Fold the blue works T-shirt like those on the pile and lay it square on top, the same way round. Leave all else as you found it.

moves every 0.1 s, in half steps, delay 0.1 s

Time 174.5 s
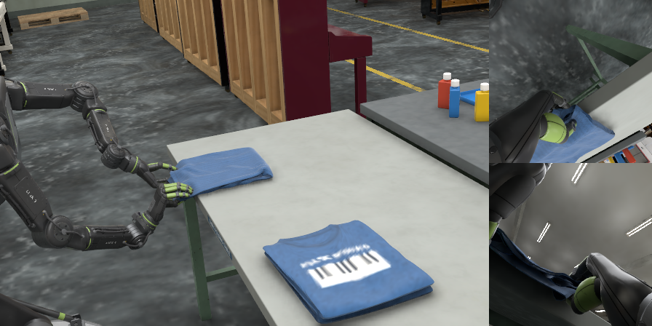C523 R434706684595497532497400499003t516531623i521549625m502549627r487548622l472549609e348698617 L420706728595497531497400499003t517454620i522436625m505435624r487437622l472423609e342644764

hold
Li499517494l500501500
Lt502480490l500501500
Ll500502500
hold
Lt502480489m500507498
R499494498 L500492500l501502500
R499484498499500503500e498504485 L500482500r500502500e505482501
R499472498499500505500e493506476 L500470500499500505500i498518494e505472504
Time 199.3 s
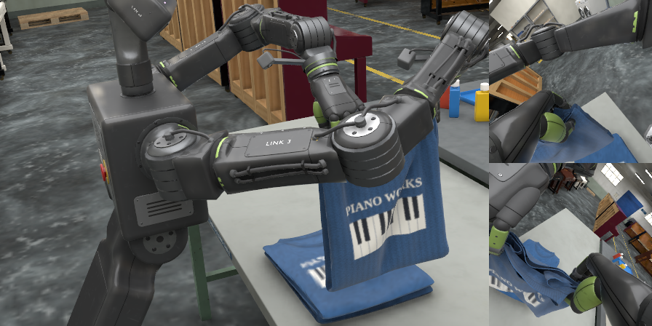C523 R573611524499600500465500594002t518530624i521548625m503546625r488547621l472549609e536588453 L530611508500600500465500594002t516452620i521435626m504435625r487439622l473437609e497568602

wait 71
R496502500 L494502501
R493508500 L491508501
R493510500 L490512499
R493512500 L490514499
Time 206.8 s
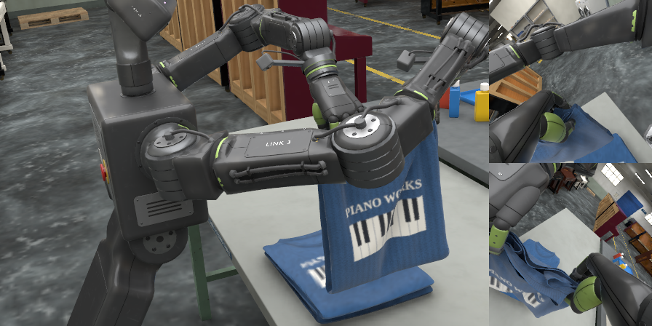C523 R573612524499600500465500594002t518530624i521548625m503546625r488547621l472549609e536588452 L530612508500600500465500594002t516452620i521435626m504435625r487439622l473437609e497568602

R493514500 L488514500
R490516499 L488516500
R490516499 L488516500
R492514498499502498500 L488516500499502498500
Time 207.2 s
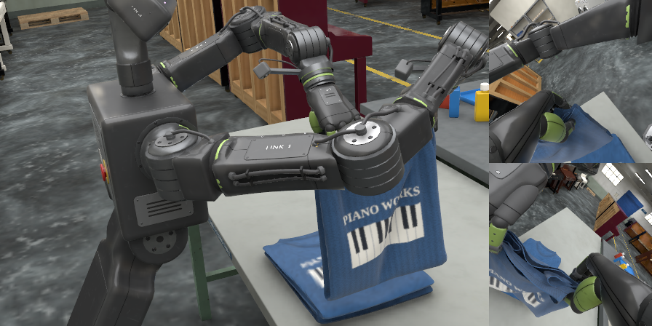C523 R572616524499600500465500594002t518530624i521548625m503546625r488547621l472549609e536590451 L528616507500600500465500594002t516452620i521435626m504435625r487439622l473437609e497569603

R493514500 L488514500
R491514501 L488514500
R493512500 L489512502
R495508499 L491508501
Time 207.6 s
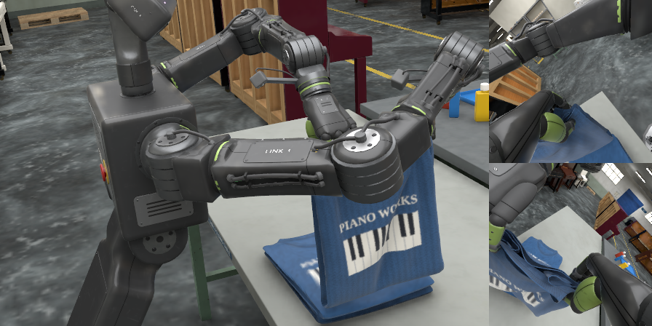C523 R571620523500600500466500594002t518530624i521548625m503546625r488547621l472549609e535592449 L526620507500600500466500594002t516452620i521435626m504435625r487439622l473437609e498571603

hold
L496500500
hold
L497498502
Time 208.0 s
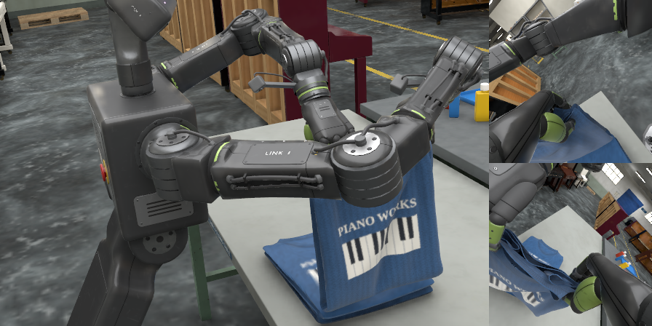C523 R571621523500600500466500594002t518530624i521548625m503546625r488547621l472549609e535593448 L525621507500600500466500594002t516452620i521435626m504435625r487439622l473437609e498571603

hold
hold
L496496505
hold
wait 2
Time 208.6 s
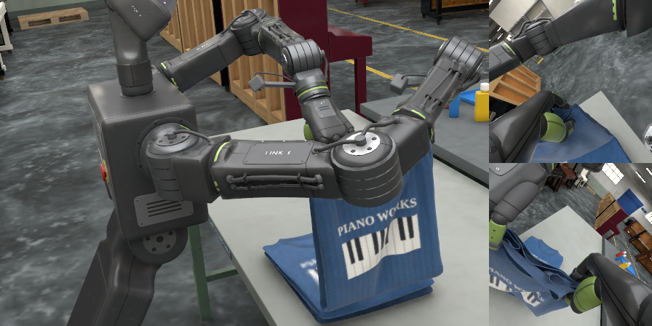C523 R571621523500600500466500594002t518530624i521548625m503546625r488547621l472549609e535593448 L525621507500600500466500594002t516452620i521435626m504435625r487439622l473437609e498571604

hold
hold
hold
hold
hold
hold
hold
hold
hold
hold
hold
hold
hold
L497498502
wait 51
R496502505 L494502501
R493508509 L490508503500498500500
R492510510500498500500 L491510508
R492510510 L493510509e498498504
R493510511 L492510510
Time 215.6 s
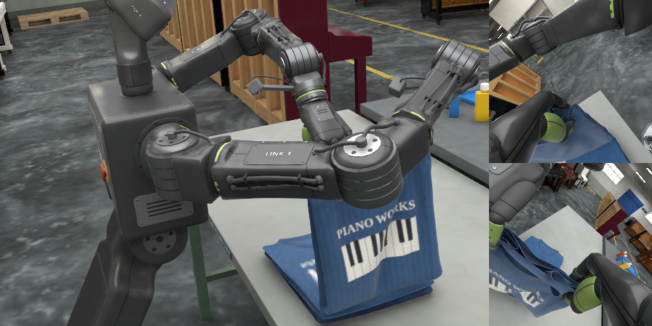C523 R570623524500600500465500594002t518530624i521548625m503546625r488547621l472549609e535594448 L524623508500600500465500594002t516452620i521435626m504435625r487439622l473437609e498571605

R494510513 L491510512
R491510517497500499500 L491512517499500498500
R491512519 L491512519496500498500
R490514522496500498500e502496508 L490514522
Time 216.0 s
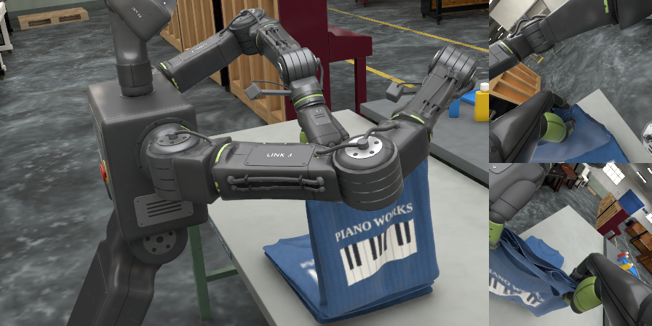C523 R569626527500600499465501594002t518530624i521548625m503546625r488547621l472549609e536595449 L523626510500600500465501594002t516452620i521435626m504435625r487439622l473437609e497571607

R489514525 L489516525497500499500
R488514528497500499500 L486516527497500499500
R487518529497500499500 L487516529496500498500
R486518531496500498500 L486520531
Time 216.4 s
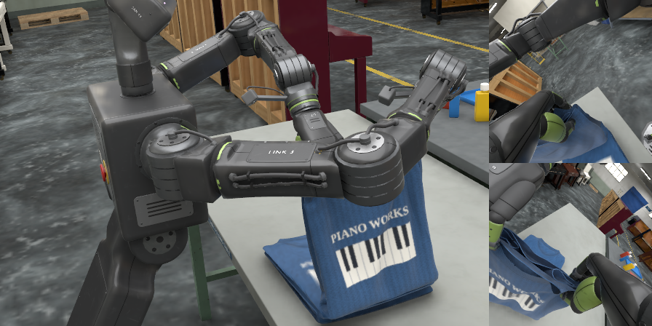C523 R567630532501600497465503594002t518530624i521548625m503546625r488547621l472549609e537595452 L522630515501600497465503594002t516451620i521435626m504435625r487439622l473437609e495573613

R487520533496500498500 L487522533497500499500
R487524533496500498500 L485524534495500499500
R485526534496500498500 L485526534495500499500
R485528534495500499500 L484528535496500498500e485516534
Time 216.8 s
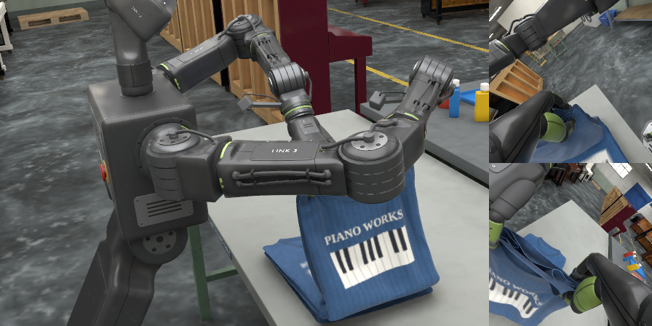C523 R565635539502600494465506594002t518530624i521548625m503546625r488547621l472549609e538596456 L519635522503600494466507594002t516451620i521435626m504435625r487439622l473437609e493577621

R485528534495502499500 L485528534496500498500e484516535
R487528533496502498500 L485530534495500499500e484522535
R486528531496500498500 L485530534
R488526530496500498500 L486526531497502499500
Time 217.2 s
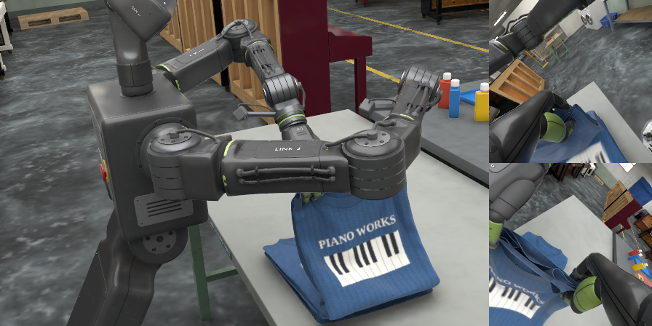C523 R563642546503599491466510594002t518530624i521548625m503546625r488547621l472549609e540598461 L517642530504599490466510593002t516451620i521435626m504435625r487439622l473437609e489581629

R488524528 L486524527497502499500
R491518519497500499500 L490518522497500499500
R493510511 L494512513
R495502508 L496504505499500498500
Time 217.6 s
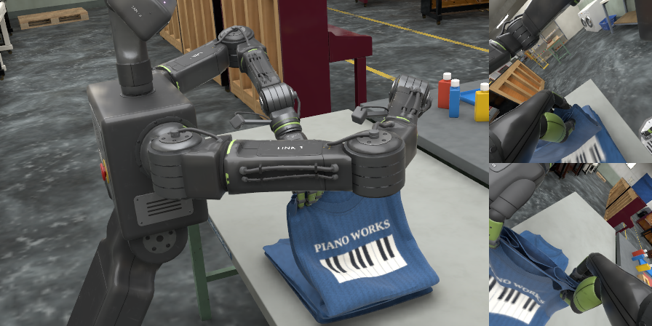C523 R561647551504599488466513593002t518530624i521548625m503546625r488547621l472549609e541600466 L515647536504599488466513593002t516451620i521435626m504435625r487439622l473437609e486585635

hold
R497498499 L497498499
hold
hold
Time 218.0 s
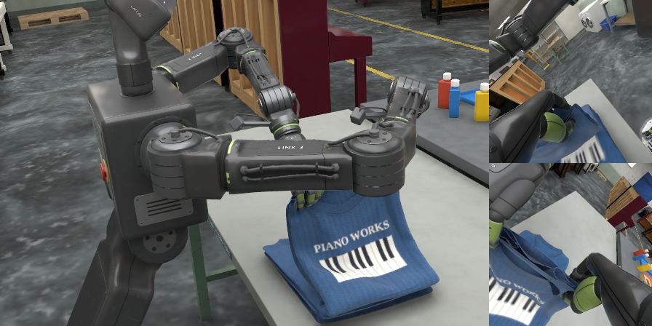C523 R560648552504599488466513593002t518530624i521548625m503546625r488547621l472549609e541600467 L515648536505599488467513593002t516451620i521435626m504435625r487439622l473437609e485586636

hold
hold
R500496500 L497498499
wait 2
R497498499
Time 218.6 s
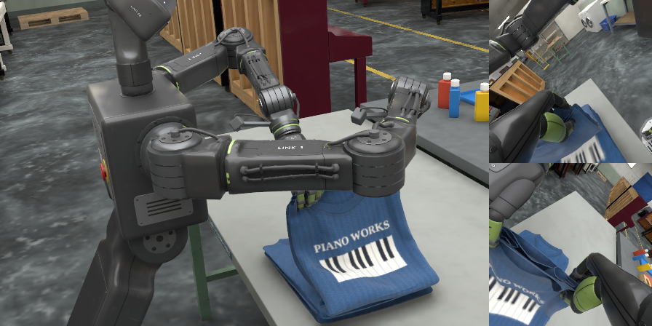C523 R561648552504599488466513593002t518530624i521548625m503546625r488547621l472549609e541600467 L515648536505599488467513593002t516451620i521435626m504435625r487439622l473437609e485586636

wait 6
R495504508499500498500 L494506506
R493510516497500499500 L492512514497500499500
R491514519497500499500 L491516519
R492516521 L490518522497500499500
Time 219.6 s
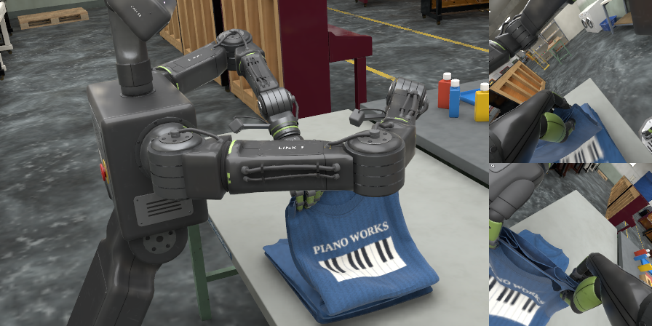C523 R560650554505599487466514593002t518530624i521548625m503546625r488547621l472549609e542601469 L514650538505599487467514593001t516451620i521435626m504435625r487439622l473437609e484588637

R491520524497500499500e504502526 L491520524
R489522525496500498500 L489522525496500498500
R488522528496500498500 L487524526
R488526528 L487524529497500499500
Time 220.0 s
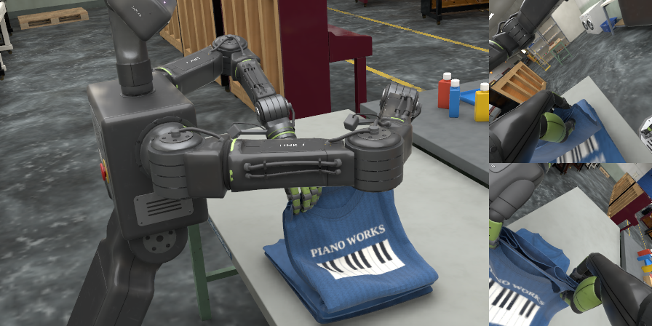C523 R558655559506599485466516593002t518530624i521548625m503546625r488547621l472549609e542601473 L512655543506599485467516593001t516451620i521435626m504435625r487439622l473437609e481592642

R489526529496502498500 L488526530497500499500
R488528530496502498500 L488528530496500498500e471516526
R486528531496500498500 L486530531495500499500
R488530530496500498500 L486532531
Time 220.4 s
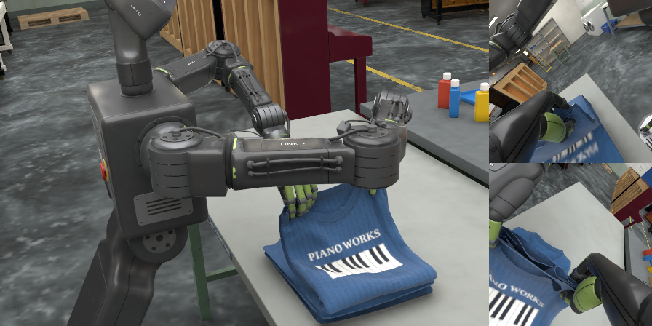C523 R556661566506598482467519593002t518530624i521548625m503546625r488547621l472549609e542604480 L510661550507598482467519592001t516451620i521435626m504435625r487439622l473437609e475596648

R489530532497500499500 L486534531496500498500
R489532532496500498500 L488532530496500498500
R488532530496500498500 L488532530497500499500
R488530530496500498500 L488532530497500499500
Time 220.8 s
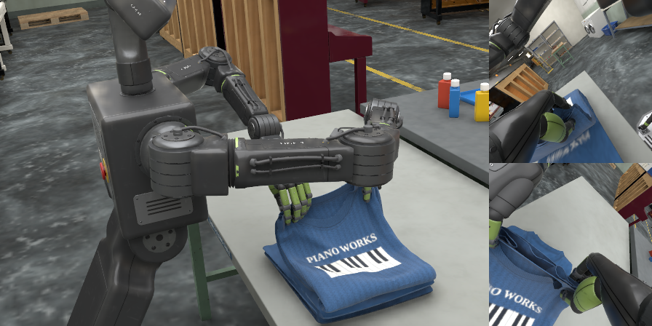C523 R554669573508597479468522592002t518530624i521548625m503546625r488547621l472549609e542607489 L508669557508597479467522592001t516451620i521434626m504435625r487439622l473437609e468601653

R489530529496500498500 L488532530496500498500
R488530528497500499500 L488530528496500498500
R489530525497500499500e492510542 L489530525496500498500
R491528524496500498500 L490530522496500498500
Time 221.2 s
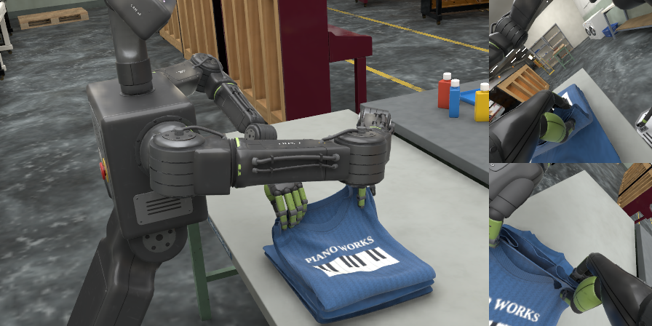C523 R552676580508597476468525591002t518530624i521548625m503546625r488547621l472549609e540610497 L506676564509597476468526591001t516451620i521434626m504435625r487439622l473437609e460605656

R492526521496500498500 L490528522497500499500
R491526519496500498500 L491526519497500499500
R491524517496500498500 L491524517495500499500
R493520516496500498500 L492522514
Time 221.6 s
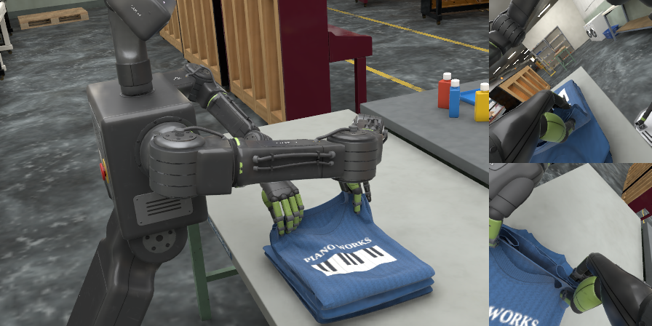C523 R550682585510596473468529590002t518530624i521548625m503546625r488547621l472549609e538613505 L504683569510596473468529590001t516451620i521434626m504435625r487439622l473437609e453612659

R494518513496500498500 L491520512496498498500
R493516509 L494516510
R497508502 L496508505
R499500498500500500500
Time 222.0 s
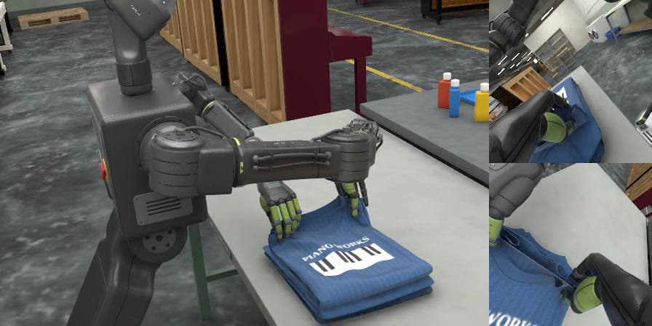C523 R549687588511595471468531590002t518530624i521548625m503546625r488547621l472549609e536615510 L503687572511595471468531589002t516451620i521434626m504435625r487439622l473437609e447618659

hold
hold
R497498499
hold
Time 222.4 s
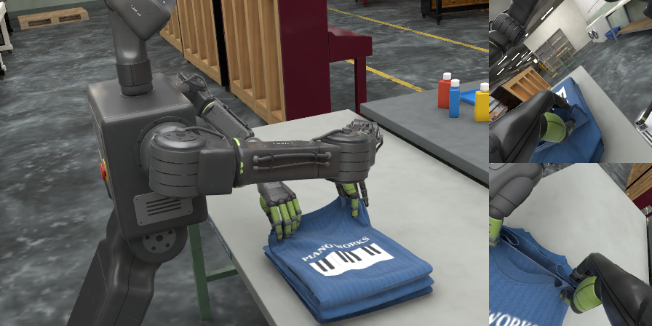C523 R549687588511595471468531590002t518530624i521548625m503546625r488547621l472549609e536615510 L503687572511595471468531589001t516451620i521434626m504435625r487439622l473437609e447618659

L498498497
L499498494
hold
L500496496
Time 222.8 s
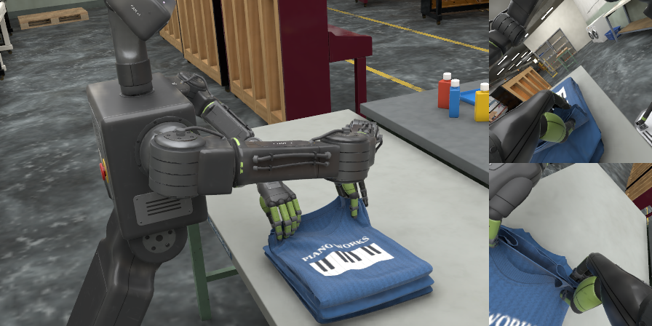C523 R549687588511595471468531590002t518530624i521548625m503546625r488547621l472549609e536615511 L503687572511595471468531589001t516451620i521434626m504435625r487439622l473437609e447618659

hold
hold
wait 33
R497500499497500499500 L497500499497500499500
R497502499495500499500 L496502500495500499500
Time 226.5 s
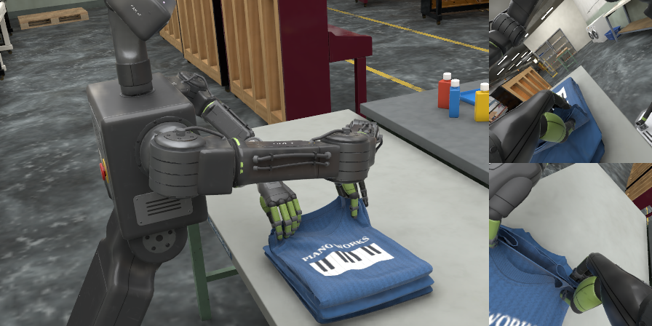C523 R549687588511595471468531590002t518530624i521548625m503546625r488547621l472549609e536615511 L503687572511595471468531589001t516451620i521434626m504435625r487439622l473437609e448618659

R497502502492500498500 L495502503492500498500
R496502505491500496500 L496502505491500496500
R494504506491500496500e485508530 L496504505491500496500
R495504503491500496500e485512525 L495504503491500496500
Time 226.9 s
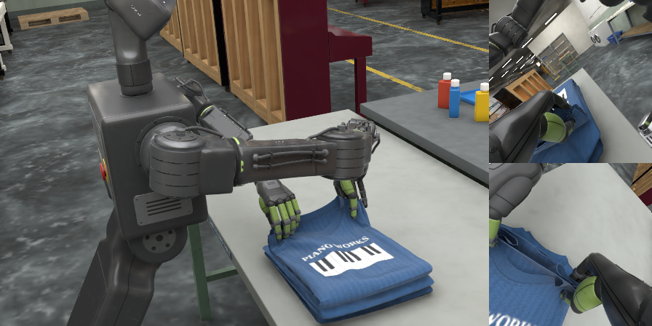C523 R549688589512593465469537588002t518530624i521548625m503546625r488547621l472549609e534615515 L503688573512593465469537587001t516451620i521434626m504435625r487439622l473437609e443622659

R497506502491500496500 L496504505491500496500
R496506505491500496500 L496504505491500496500
R496506505491500496500e479512531 L495502503491500496500
R495504503491500496500 L496502505491500496500
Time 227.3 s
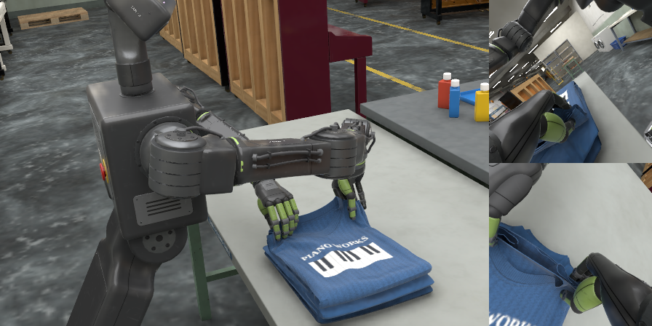C523 R548689590515590459470544585002t518530624i521548625m503546625r488547621l472549609e531617520 L502689574515590458470544585001t516451620i521434626m504435625r487439622l473437609e438627659

R496502500492500498500 L497502502494500497500
R497502499494500497500 L497502502495500499500
R497500499
hold
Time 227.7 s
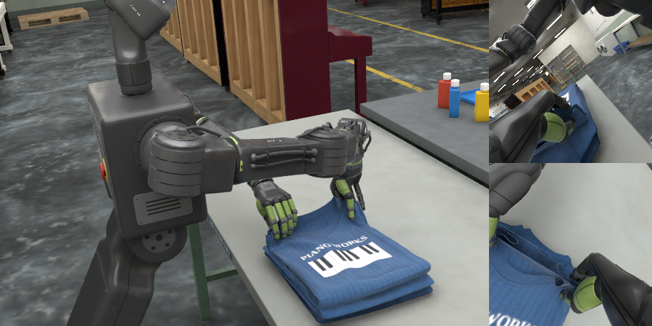C523 R548691591516587453471550582002t518530624i521548625m503546625r488547621l472549609e527618525 L502689575517587453471550582001t516451620i521434626m504435625r487438622l473437609e434630658

hold
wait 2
R500498496
hold
hold
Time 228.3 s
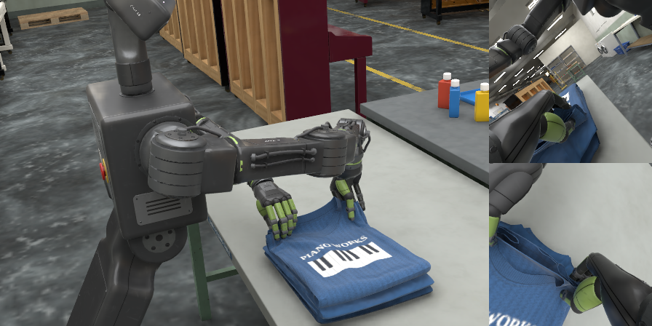C523 R548691591517587453471550582002t518530624i521548625m503546625r488547621l472549609e527618525 L502689575517587453471550582001t516451620i521434626m504435625r487438622l473437609e434630658

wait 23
R497498499t500530488i497482491m502492495l500501500 L497498499t503483491i499519493r501502500
Rt499519494i499494497m501503499r499509502l499507501 Lt501496497i500511496m501502498r500496500l499495501
R496496500t497500499i500515501m500521502r499519502l498520502 L497498502t500519504i500496499m501492500r500487500l499486501
R497496502t497487501i500523501m501527501r499529501l500527500 L497498502t499534505i501486500m500486500r500482499l500485500
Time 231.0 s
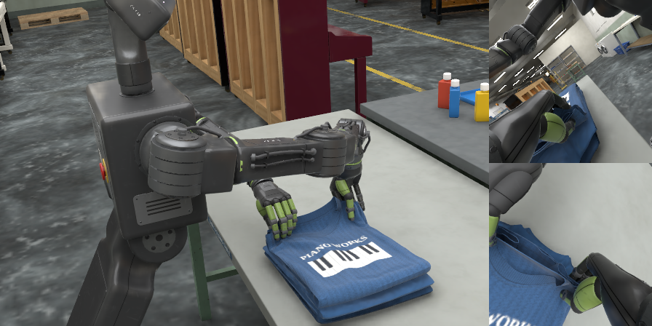C523 R548691591517587453471550582004t518531623i522550625m503549625r487552622l471553610e527618525 L502689575517587453471550582003t516453620i521435625m504434625r487436622l472434609e434630658

R497496502t497482501i499524500m501528500r501519499l501520499 L497496502t500535504i500483501m500486501l501487499
R497496502i499519499m501514499r501509498 L499496503t500522501i500488500m500492500l501492500
R497496502t499495500i500509499r501505499l501506499 L499496503t500507500i500497500l500496500
R497496502 L498498504
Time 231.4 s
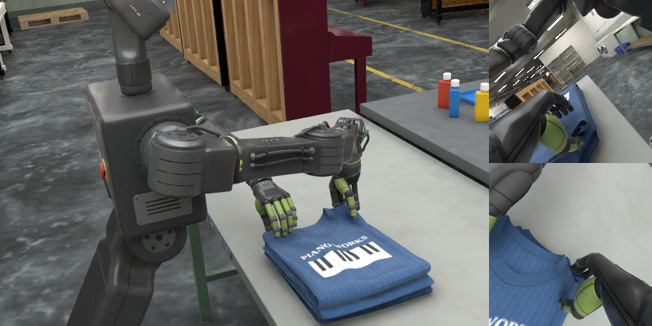C523 R547690592517587453471550582047t515515624i521576625m504578626r488574622l472576610e526618527 L501689576516587453471550582052t515486624i521419625m504420625r487420621l473417609e433630658

R495498503t500501500r500503500 L496498505
R494496506i500499500 L496496505
R493496509 L495496508
R493494509 L494496510
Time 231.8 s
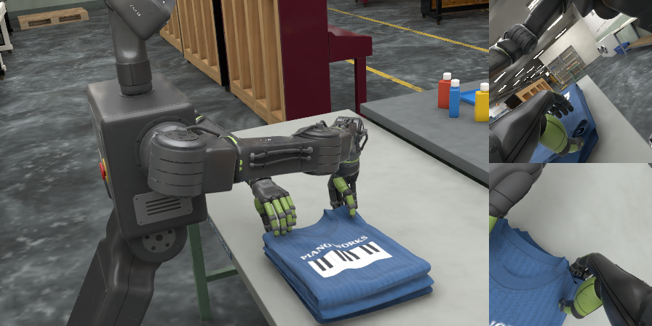C523 R547690594517587453471550582047t515516624i521578625m504578626r488578622l472580609e525618528 L501689578517587453471550582052t515487625i521420626m504420625r487419621l472417609e432629659

R493494509503500501500 L493494511503500501500
R493492511 L493494511e497484506
R494492513504500502500 L494492513504500502500
R492490514505500501500 L493490516505500501500
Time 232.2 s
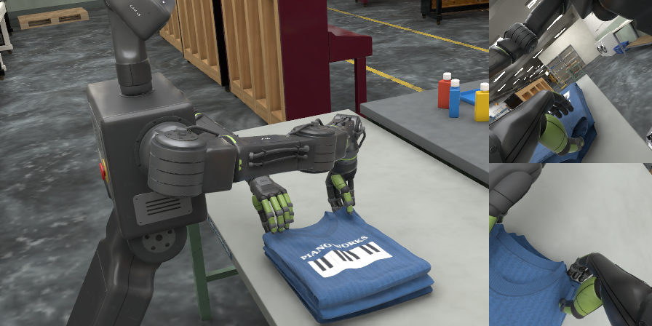C523 R545689597516587454471549582046t515516624i521577625m504578626r488578622l472580609e523618531 L499688581516587454471549582052t515487625i521420626m504420625r487419621l472417609e430627659

R490490515505500501500 L491488517505500501500
R492486514505500501500 L493488516505500501500
R492484514508500502500 L493484516508500502500
R491480512508500502500 L494482513508500502500
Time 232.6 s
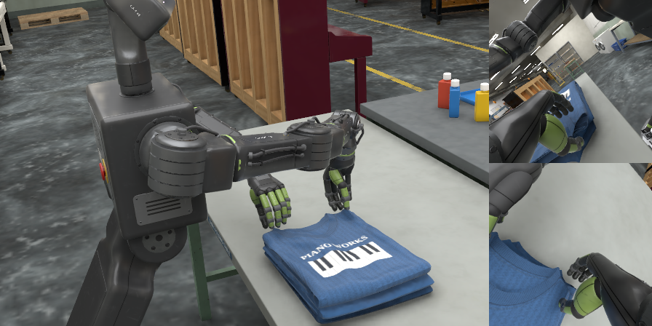C523 R544687601515589458470545584046t515516624i521577625m504578626r488578622l472580609e521618533 L498686585515589458470545584052t515487625i521420626m504420625r487419621l472417609e428623661

R493478509508500502500 L494480510506500503500
R495476508508500502500 L493476509508500505500
R496476505508500502500 L497474506509500504500
R497474502509500504500 L498474504508500502500
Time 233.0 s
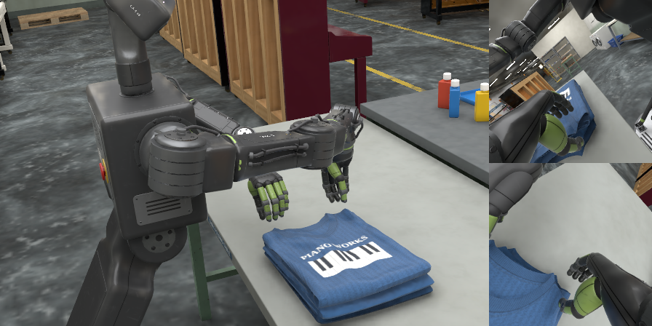C523 R543683604513592463469539587046t515516624i521577625m504578626r488578622l472580609e522616532 L497682588513592464469538587052t515487625i521420626m504420625r487419621l472417609e427619662

R496472498509500504500 L497474499508500502500
R497474495506500503500 L498476497508500502500
R498476497505500501500 L500478496505500501500
R498478497505500501500 L500478496504500502500
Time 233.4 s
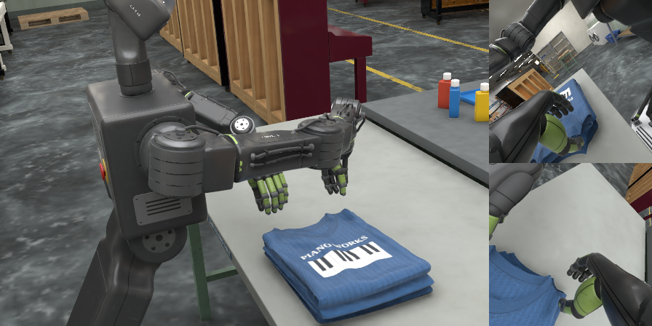C523 R543678605511594469469533589046t515516624i521577625m504578626r488578622l472580609e526615528 L496677589511594469468533589052t515487625i521420626m504420625r487419621l472417609e426615663

R498482497505500501500 L501480497504500502500
R500486496 L501484497504500500500
L498492497503500501500
L498496497
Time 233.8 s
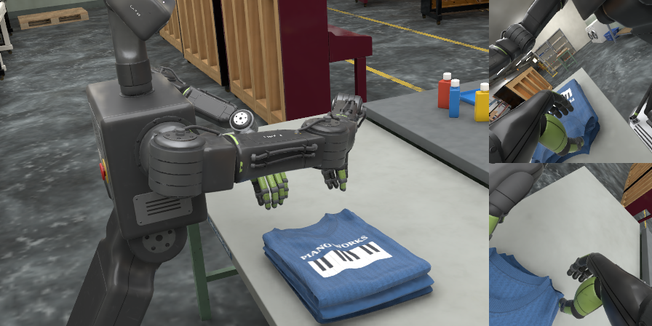C523 R543675605510595472468530590046t515516624i521577625m504578626r488578622l472580609e528614525 L497674589511595472468530590052t515487625i521420626m504420625r487419621l472417609e426613663

hold
hold
R499484482503502501500t500488500i500512500m500512500r500512500l500512499 L500490500500498500500t500511500i500489500m500489500r500488500l500489498
R500472465504504500500t500476500i500524500m500524500r500521501l500521495 L502482503503494501500t500520500i500477499m500477500r500479500l500480494
R502466452504506500500t501477500i500524500m500526500r500525500l500521493 L503476505504494502500t500521499m500476500r500477500l500481493
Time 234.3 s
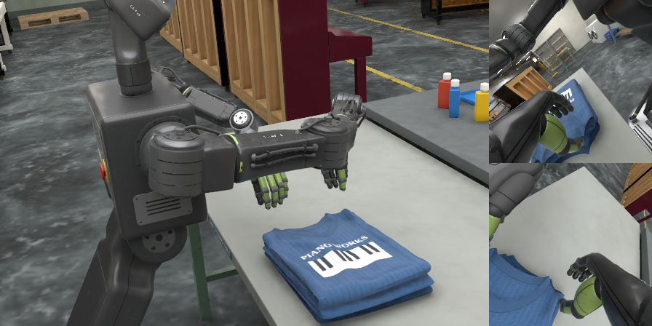C523 R542674604510595472469530590051t515514624i521580625m504580626r488580622l472583609e529613523 L497673589510595472467530590057t515489625i521417626m504417625r487417622l472415609e426613663

R502464448503508501500t500483498m500517499r500518499e531480442 L501474506504492502500t500515498
R502462445503510501500i500506498 L501474509504490502500i500495499r500493500
R501462443504510502500i500503499 L502474511502490503500
R501464439505510501500 L503472512504490502500
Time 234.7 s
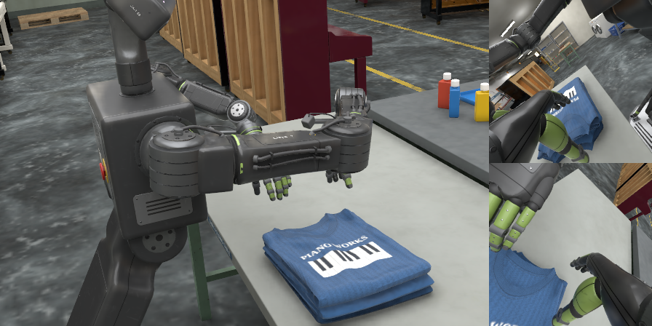C523 R544666593509596474474527593096t515489623i521603625m504606625r488606622l472604603e537609509 L497668591510596475461527588096t515511623i521396625m504394625r487394622l472396602e424610663

R504462435504510500500 L504470511504490502500
R503462431504510500500 L503470510504490502500
R503464426505510501500e512484421 L503470512505488504500
R504466424505512501500e507484417 L504470514505488504500
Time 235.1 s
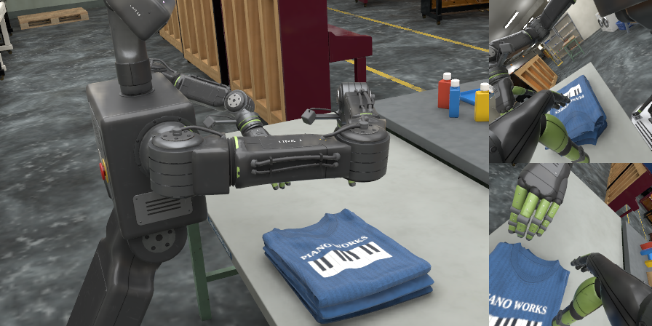C523 R544659580507597478482523596096t515488623i521606624m504606625r488607621l472604602e542607492 L498662595510597478454524585096t515512623i521395624m504394625r487393622l472396602e421607664

R504468421505512501500e502488420 L504470514505488504500
R503472419505512501500e496490414 L505470516505486504500
R505474418505514501500 L505472516504486502500
R504476416504514500500 L504474514505486504500
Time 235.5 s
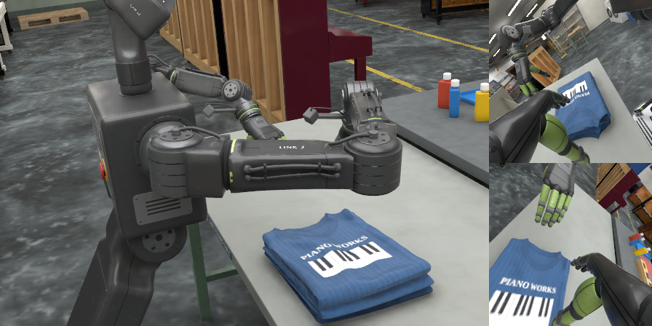C523 R545652563505598482491518598096t515488623i521606624m504606625r488607621l472604602e542604473 L499656599509598483445519581096t515512623i521395624m504394625r487393622l472396602e419605664

R504478416504512500500 L505474516506486503500
R506482415505512501500 L505476516506486503500
R506484415505514501500 L505478516505486504500
R504486416505514501500 L505480516505486504500
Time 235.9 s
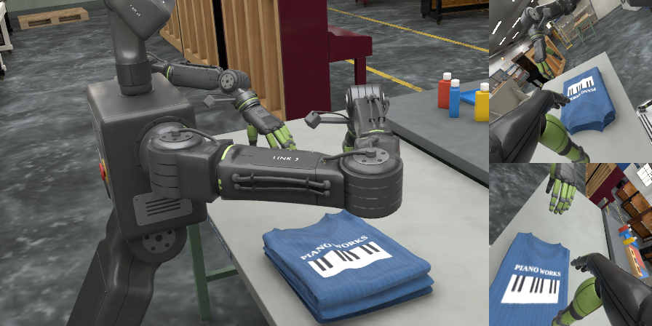C523 R547648545503599486501514599096t515488623i521606624m504606625r488607621l472604602e537603453 L500651603508599488436514575096t515512623i521395624m504394625r487393622l472396602e417603663

R504488416505512501500 L505482516505486504500
R503490419504512500500 L505484516505488504500
R503492422504512500500e449492430 L505486516505488504500
R504494424505512501500 L504488514505488504500
